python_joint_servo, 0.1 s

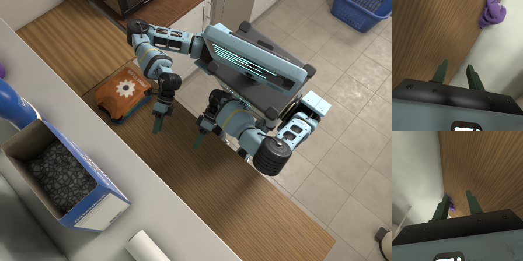R joints 128 59 -89 137 61 -67 -28, 482 -167 1108, 71 29 -64, -57 -28 -77, 40. L joints 145 4 -98 124 73 -100 47, 413 -3 1108, 76 14 -63, 58 28 76, 44. Torso joints 433. Base. Camera 701 238 2134, -29 -26 -92, -69 73 2
right.servo_j([2.232, 1.031, -1.553, 2.396, 1.061, -1.174, -0.496])
right.gripper.move(0.040)
left.servo_j([2.525, 0.078, -1.704, 2.169, 1.272, -1.752, 0.828])
left.gripper.move(0.044)
torso.move(0.433)
base.move(0.000, 0.000, 0.000)

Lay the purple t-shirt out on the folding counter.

right.servo_j([2.247, 1.024, -1.544, 2.399, 1.053, -1.150, -0.578])
right.gripper.move(0.044)
left.servo_j([2.517, 0.161, -1.704, 2.172, 1.256, -1.738, 0.838])
